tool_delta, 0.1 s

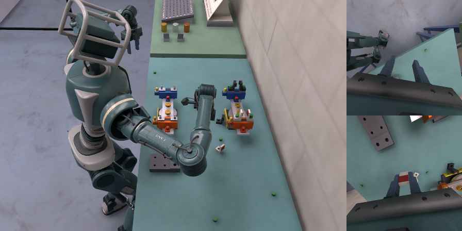R 138 928 849, 0 100 0, 16 0 99, 23. L -205 880 1394, 1 100 0, 68 0 73, 47. Base. Camera 1110, 1 70 71, 100 -2 0

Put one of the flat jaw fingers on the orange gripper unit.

R549536485500501493477 L500500500 B500500500
